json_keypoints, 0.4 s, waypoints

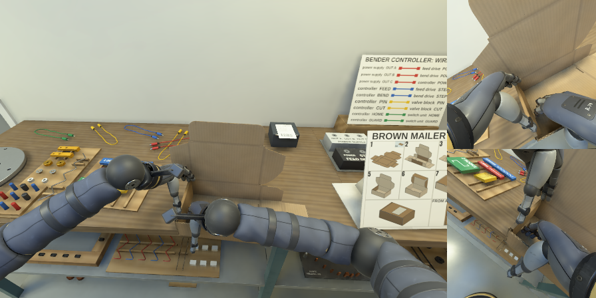R 461 87 910, -10 29 -95, 98 17 -5, 92, tips 15 -7 124, 21 101 125, 4 100 126, -12 101 122, -27 99 105. L 539 109 984, -2 -28 -96, -98 19 -4, 96, tips 15 12 123, 21 -106 124, 4 -106 125, -13 -107 121, -28 -104 102. Base. Camera 137 -1 1455, 79 -1 -61, -1 -100 0
{"right": {"points": [472.6, 51.8, 1024.0, 405.9, 77.3, 912.5, 516.3, 96.1, 907.1], "thumb": [14.5, -6.7, 124.3], "index": [21.2, 100.7, 125.1], "middle": [3.9, 100.2, 125.5], "ring": [-12.4, 100.8, 121.6], "little": [-27.2, 99.1, 105.1]}, "left": {"points": [540.9, 142.5, 1099.1, 482.2, 120.1, 981.6, 596.0, 98.3, 986.1], "thumb": [15.2, 12.3, 123.0], "index": [21.3, -105.6, 124.0], "middle": [4.1, -106.0, 125.5], "ring": [-12.6, -107.0, 121.2], "little": [-27.5, -104.0, 102.4]}, "base": [0.0, 0.0, 0.000]}

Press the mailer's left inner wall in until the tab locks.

{"right": {"points": [477.4, 52.5, 1020.8, 410.4, 79.0, 909.3, 522.4, 96.1, 903.8], "thumb": [14.5, -6.6, 124.4], "index": [21.1, 100.8, 125.0], "middle": [3.9, 100.0, 125.0], "ring": [-12.7, 101.1, 121.5], "little": [-27.5, 100.5, 104.3]}, "left": {"points": [544.8, 139.8, 1091.9, 485.7, 120.4, 974.0, 599.1, 96.6, 978.1], "thumb": [15.8, 12.5, 123.4], "index": [21.1, -105.5, 124.8], "middle": [4.2, -105.8, 125.5], "ring": [-11.8, -106.4, 121.8], "little": [-27.6, -104.8, 102.2]}}
